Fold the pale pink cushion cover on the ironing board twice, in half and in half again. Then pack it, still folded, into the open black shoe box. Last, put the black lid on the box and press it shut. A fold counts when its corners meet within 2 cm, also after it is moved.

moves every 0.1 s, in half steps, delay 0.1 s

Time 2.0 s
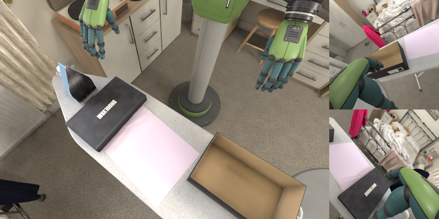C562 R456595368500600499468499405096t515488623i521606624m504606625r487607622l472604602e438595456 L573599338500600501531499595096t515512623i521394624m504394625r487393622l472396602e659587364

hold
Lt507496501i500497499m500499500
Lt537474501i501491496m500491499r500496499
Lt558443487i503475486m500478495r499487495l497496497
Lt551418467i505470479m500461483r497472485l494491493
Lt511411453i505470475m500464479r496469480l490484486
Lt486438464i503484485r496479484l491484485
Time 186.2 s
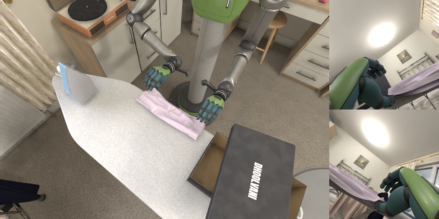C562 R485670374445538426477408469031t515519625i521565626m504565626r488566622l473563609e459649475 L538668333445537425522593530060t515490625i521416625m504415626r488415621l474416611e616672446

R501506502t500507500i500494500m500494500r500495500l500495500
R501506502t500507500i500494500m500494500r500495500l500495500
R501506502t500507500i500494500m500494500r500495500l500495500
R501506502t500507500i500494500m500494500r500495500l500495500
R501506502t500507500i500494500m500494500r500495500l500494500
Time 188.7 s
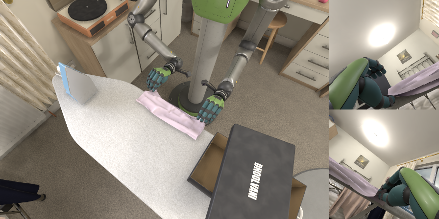C562 R485673376445538426477408469000t514541625i520551626m504546625r487547622l472549609e460650476 L538668333445537425522593530060t515490625i521416625m504415626r488415621l474416611e616672446

hold
hold
hold
L503500501
L505500504
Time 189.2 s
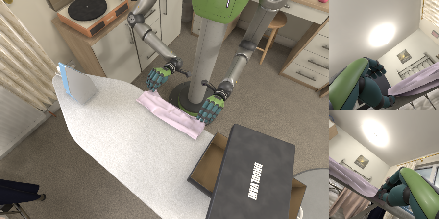C562 R485673376445538426477408469000t514541625i520551626m504546625r487547622l472549609e460650476 L538668333445537425522593530060t515490625i521416625m504415626r488415621l474416611e616672446

L507500505
L507498505
hold
hold
hold
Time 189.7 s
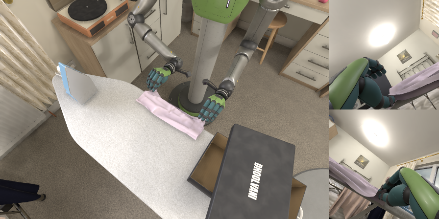C562 R485673376445538426477408469000t514541625i520551626m504546625r487547622l472549609e460650476 L539668334445537425522593530060t515490625i521416625m504415626r488415621l474416611e617672447

hold
hold
hold
hold
hold
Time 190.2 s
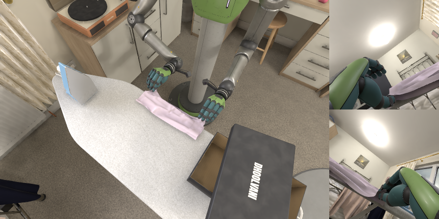C562 R485673376445538426477408469000t514541625i520551626m504546625r487547622l472549609e460650476 L539668334445537425522593530060t515490625i521416625m504415626r488415621l474416611e617672447

L499500498t500496500i500505500m500505500r500505500l499498499
L497502495l499498499
L495504496t500495500i500505500m500505500r500505500l499498498
L496506497t500496500i500505500m500506500r500505500l499497498
L498506496t500496500i500505500m500506500r500505500
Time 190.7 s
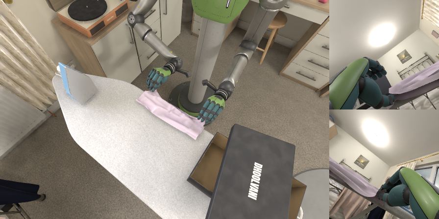C562 R485673376445538426477408469000t514541625i520551626m504546625r487547622l472549609e460650476 L539669333445537425522593530053t515487625i521420625m504419626r488419621l474417611e616672446

L498506496t500496500i500505500m500506500r500505500l499502499
L499506498t500496500i500505500m500506500r500505500l500505500
L500506500t500496500i500506500m500506500r500505500l500506500
L501504502t500496500i500505500m500506500r500505500l500506500
L502504504t500496500i500506500m500506500r500505500l500506500
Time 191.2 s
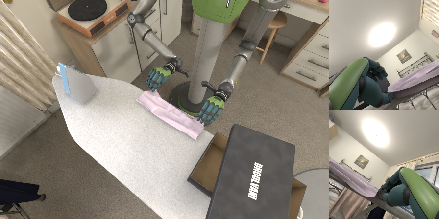C562 R485673376445538426477408469000t514541625i520551626m504546625r487547622l472549609e460650476 L538670333445537425522593530037t515481625i521429626m504429626r488427621l473420609e616672446

L502506504t500495500i500506500m500506500r500505500l500506500
L503508501t500495500i500506500m500506500r500505500l500506500
L503506501t500495500i500506500m500506500r500505500l500505500
L501506502t500495500i500506500m500506500r500505500l500505500
L501506502t500495500i500506500m500506500r500505500l500505500
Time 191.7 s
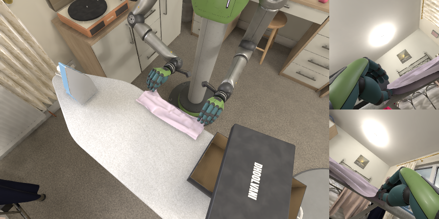C562 R485673376445538426477408469000t514541625i520551626m504546625r487547622l472549609e460650476 L539672333445537425522593530022t515474625i521438626m504438626r488435621l473429609e616672446

L501506502t499495500i500506500m500506500r500505500l500505500
L502506504t499495500i500506500m500506500r500505500l500505500
L502508504t500494500i500506500m500506500r500505500l500505500
L501508502t500494500i500507499m500507499r500505500l500504500
L501506502t500494499i500507498m500506499r500505500l500504500
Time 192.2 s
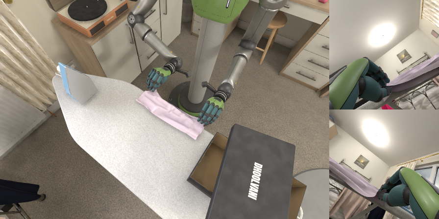C562 R485673376445538426477408469000t514541625i520551626m504546625r487547622l472549609e460650476 L539673334445537425522593530007t515468625i521446626m504447626r488442622l473436609e616672447

L501504502t500494499r500505500l500504500
L503506501t500494500r500505500l500504500
Lr500505500l500505500
Lr500504500l500505500
Lt501492497i499504499m500502499l500508500
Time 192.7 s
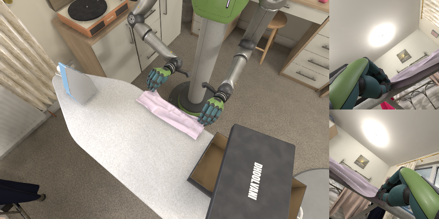C562 R485673376445538426477408469000t514541625i520551626m504546625r487547622l472549609e460650476 L539675334445537425522593530000t515462626i521450625m504453626r488451622l473443609e616672448

Lt501486495i499507497m501504498
Lt502482493i499510496m501505497
hold
hold
Lm500505498
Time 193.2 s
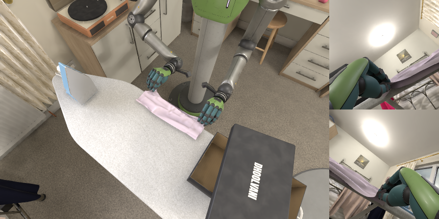C562 R485673376445538426477408469000t514541625i520551626m504546625r487547622l472549609e460650476 L539675334445537425522593530000t515461625i522449626m504453625r488453622l473451609e616672448

hold
hold
hold
R499496498502500499500 L499496498502500499500
R493474490510500493500e482482496 L494474494511500492500
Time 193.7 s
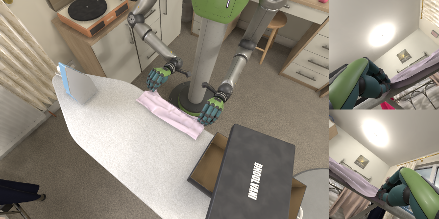C562 R485673376445538426477408469000t514541625i520551626m504546625r487547622l472549609e460650476 L539675334445537425522593530000t515461625i522449626m504453626r488453622l473451609e616672448

R486450483519500485500e469470494 L488448486522500486500
R480438476526500481500e467464493 L483438482528500480500
R480440475530500479500e469464489 L481444478530502479500
R479446473529500478500e474464485 L480450475530502479500
R478454471529500478500 L477456474530500479500
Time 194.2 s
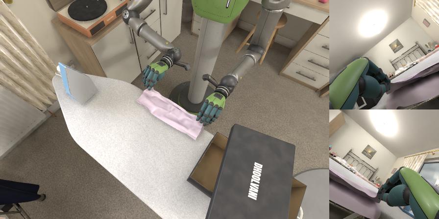C562 R482662371451558435465419454000t514541625i520551626m504546625r487547622l472549609e453643474 L536664330451558434534582547000t515460625i522449626m504453626r488453622l473451609e626672433

R473460467530500479500 L475462470529500478500
R469464464530500479500 L471468463529500478500
R466474457529500478500 L469476455530500479500
R463480452529500478500e486458462 L464482451530502479500
R460488447529500478500e489458458 L462490446529502478500
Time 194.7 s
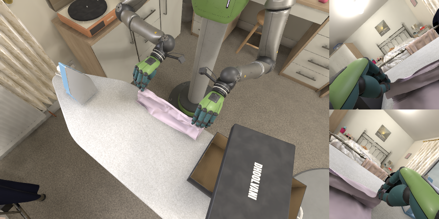C562 R475653363465582454451442435000t514541625i520551626m504546625r487547622l472549609e449634467 L530655321465581453547558566000t515460625i522449626m504453626r488453622l473451609e624664403

R456498444528498480500e497466461 L458498443525500480500
R454512441523498483500e504474461 L454508441521500484500
R455522442517500486500e510482463 L455520442518500488500
R462524450512500489500e511488467 L461522448513500491500
R469520460510500493500 L468518458511500494500
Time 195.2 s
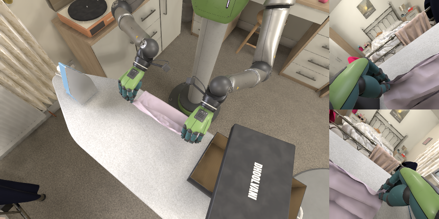C562 R465654350480594473444466424000t514541625i520551626m504546625r487547622l472549609e448625456 L520656308479594472555535576000t515460625i522449626m504453626r488453622l473451609e607652383

R483510477 L483510477505500497500
hold
L500500500
hold
hold
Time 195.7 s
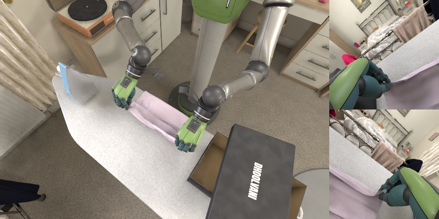C562 R459657343484596478443473423000t514541625i520551626m504546625r487547622l472549609e450624452 L515659301483596478557528578000t515460625i522449626m504453626r488453622l473451609e601648379

hold
hold
R500502500
hold
R505498509496500502500 L507498508496500502500
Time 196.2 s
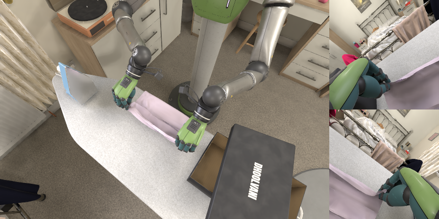C562 R459657343484596478443473423000t514541625i520551626m504546625r487547622l472549609e450624452 L515659301483596478556528578000t515460625i522449626m504453626r488453622l473451609e601648379

R522492532489500508500 L523492531489500508500
R536488551481500515500 L538490550479500516500
R539492556474500519500 L543494554474500519500
R537502553470502521500e495530546 L542502552472500520500
R537510553471502522500 L540508553470498521500
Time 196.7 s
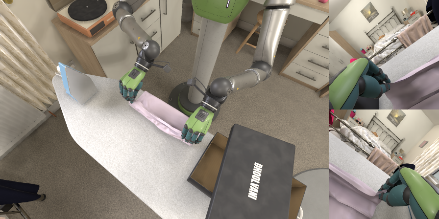C562 R465655351475591466446458427000t514541625i520551626m504546625r487547622l472549609e448629460 L521658309474590465553543573000t515460625i522449626m504453626r488453622l473451609e612657388

R536514551471500522500 L538514550469498523500
R536520551469500523500 L536522549469500523500
R535528547469500523500 L536528546469500523500
R534534545469500523500e519536531 L534532543468500522500
R529538541468500522500 L530536538468500522500
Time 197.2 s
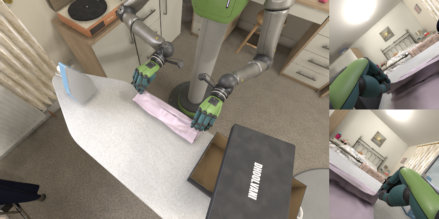C562 R475659364457570443458429444000t514541625i520551626m504546625r487547622l472549609e451639472 L531661322457570443540572557000t515460625i522449626m504453626r488453622l473451609e625669415

R527540538470500521500 L529544537470498521500
R525536530475500518500 L526542531475498518500
R513518516487500509500 L513524516487500509500
hold
hold
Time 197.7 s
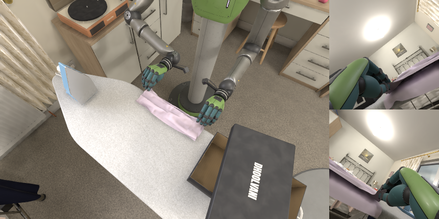C562 R481666372448548429471412462000t514541625i520550626m504546625r487547622l472549609e456647477 L537669331447547429527588538000t515460625i522449626m504453626r488453622l473451609e620672441

hold
hold
hold
hold
hold
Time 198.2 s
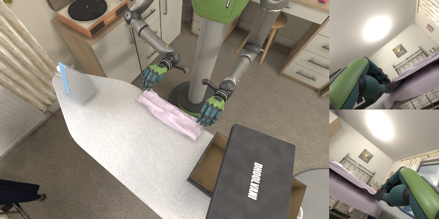C562 R481666372448548430471412462000t514541625i520550626m504546625r487547622l472549609e456647477 L537669331447547429527588538000t515460625i522449626m504453626r488453622l473451609e620672440

hold
hold
hold
R501512502496500505500 L501510502496500502500
R502520504492500507500 L505520504491500505500
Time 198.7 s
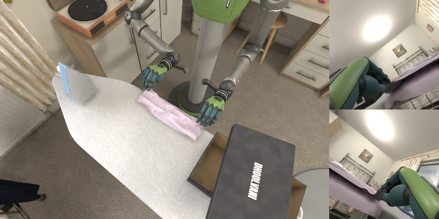C562 R481666372448548430471412462000t514541625i520550626m504546625r487547622l472549609e456647477 L537669331447547429527588538000t515460625i522449626m504453626r488453622l473451609e620672440

R504522503492500507500 L506522506492500507500
R504518503493500504500 L505520504494500506500
R501510502496500502500 L503512501
hold
R500500500
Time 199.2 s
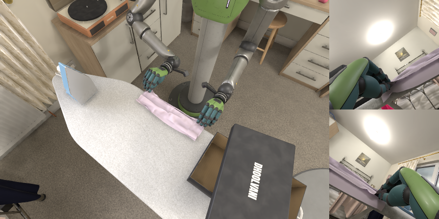C562 R481671373446542427475409467000t514541625i520550626m504546625r487547622l472549609e459649477 L538673332445541427524591533000t515460625i522449626m504453626r488453622l473451609e616672444

hold
Ri500490496
R500498500t502511496i500495498m500502500r500504500l500503500 L498496501t501490496i499505498m501499498r500496500l499497501
R500494500t501499498i500504499m500510501r500510501l500508500 L500494500t501500499i499494501m500491500r500490500l499491501
R500492500t501491500i500511500m500513501r500513501l500514500 L500492500t500508500i499489501m500486500r500487500l499484501
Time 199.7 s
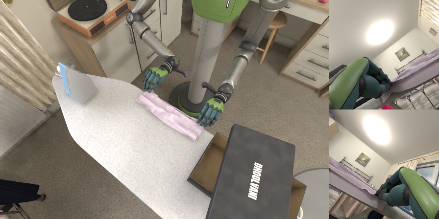C562 R481671373446542427475409467000t514541625i521550626m504546625r487547622l472549609e459649477 L538673332445541427524591533000t515460625i522449626m504453626r488453622l473451609e616672444

R500492500t501489500i500513501m500510501r500508500l500512500 L500492500t500510500i499491499m500487500r500491500l500489500
Ri500509500m500508500r500507499 Li500493499r500493500l500493499
R499498503t500496500i500503500l500503500 L501498502i500497499l501498499
R505500513t500499500e496496502 L510500510
R512502526i500499500 L522502520
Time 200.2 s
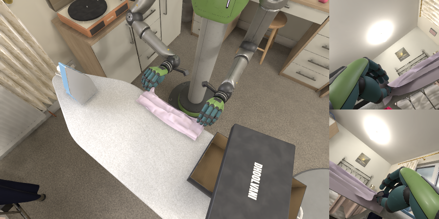C562 R481669373446542427475409467015t515531624i521563626m504561625r487561622l472564609e458649477 L538671332445541427524591533016t515469624i521438625m504438625r488438622l472436609e616672444

R515504537m500501500 L530504527
R517506541 L534504529
R512504527 L522504520
hold
hold
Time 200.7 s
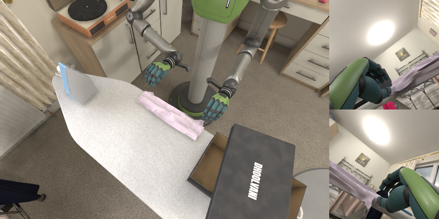C562 R485670381446542427475409467016t515531624i521562626m504562625r487562622l472564609e458649482 L545672338445541427524591533016t515469624i521438625m504437625r488438622l473435609e622671451

hold
hold
hold
hold
hold
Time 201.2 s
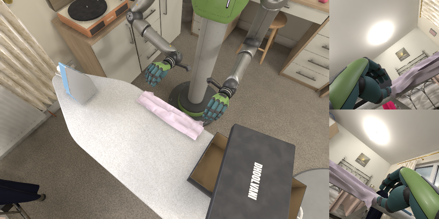C562 R485670381446542427475409467016t515531624i521562626m504562625r487562622l472564609e458649482 L545672338445541427524591533016t515469624i521438625m504437625r488438622l473435609e622671451

hold
hold
hold
R501484502t500498500i500503500m500503500r500503500l500503500
R502470504t500492500i500508500m500508500r500509500l500509500
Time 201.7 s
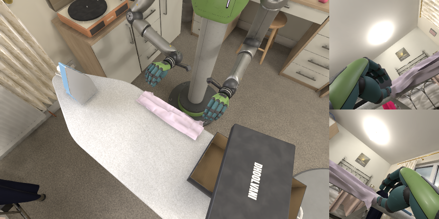C562 R485670381446542427475409467016t515531624i521562626m504562625r487562622l472564609e458649482 L545672338445541427524591533016t515469624i521438625m504437625r488438622l473435609e622671451

R500466500504500498500t500487500i500514500m500513500r500513500l500514500
R500470496507500496500t500483500i500517500m500516500l500515500e487486493
R501478493511500492500t500482500i500518500m500518500r500514500l501517499
R499486494516500487500t500482500i500517500m500517500r500515501l501513499
R499490494517500486500t500482500i500517500m500518500r500516500l501512497
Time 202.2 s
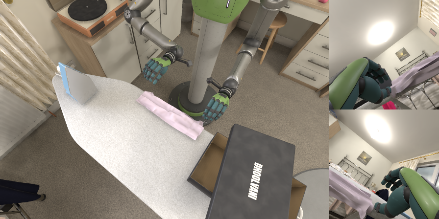C562 R485663381447547429472412462052t515513625i521581626m504581625r487577622l472583610e455647481 L545672338445541427524591533016t515469624i521438625m504437625r488438622l473435609e622671451

R499492494518500488500t501485500i500517499m500518500r500518499l500514494
R498494492518500488500t500486498i500513498m500515500r500517499l499513494
R496492493519500485500l499508496
R496492493519500485500i500503499r500507500l500504498
R498494492518500488500e490486485
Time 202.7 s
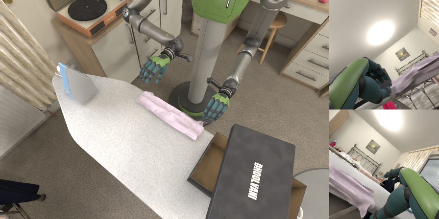C562 R485661380454563438462422449096t515491624i521604625m504605626r487603622l472603603e453645480 L545672338445541427524591533016t515469624i521438625m504437625r488438622l473435609e622671451

R498494492518500488500t500499500
R497494490519500485500
R497496490519500485500
R497496490517500486500
R496496493518500488500
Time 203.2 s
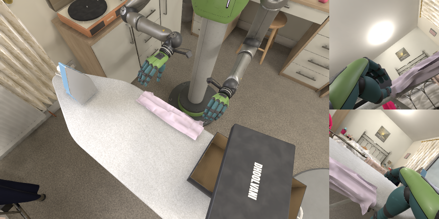C562 R485660378464580452452440436096t515487623i521606624m504607626r487607622l472605602e452642476 L545672338446541427524591533016t515469624i521438625m504437625r488438622l473435609e622671451

R496498493518500488500
R497498490517500486500
R497500490519500485500e494486480
R497504490519500485500
R493508488518500488500
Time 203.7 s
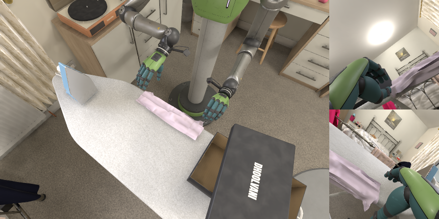C562 R484660376475591467446458427096t515488623i521606624m504607626r487607622l472605602e451639472 L545672338446541427524591533016t515469624i521438625m504437625r488438622l473435609e622671451

R492518486518500488500
R492526486517500486500
R492528489517500486500
R493528492517500489500
R496528493
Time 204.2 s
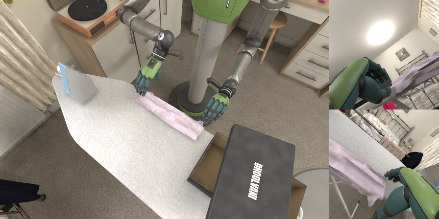C562 R483666373487598483442479422096t515488623i521606624m504607626r487607622l472605602e451638468 L545672338446541427524591533016t515469624i521438625m504437625r488438622l473435609e622671451

R498528496504500498500
R498520501
hold
hold
hold
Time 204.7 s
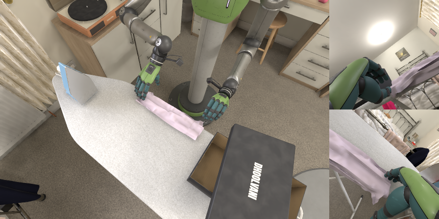C562 R482671373490599488441484421096t515488623i521606624m504607626r487607622l472605602e452639468 L545672338445541427524591533016t515469624i521438625m504437625r488438622l473435609e622671451

hold
R500502500
hold
R500504500
hold
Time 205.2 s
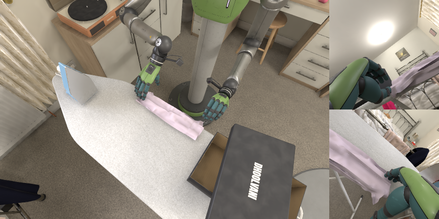C562 R482672373490599487441484421096t515488623i521606624m504607626r487607622l472605602e452639468 L545672338445541427524591533016t515469624i521438625m504437625r488438622l473435609e622671451

R500502500
hold
hold
R500502500
R500506500
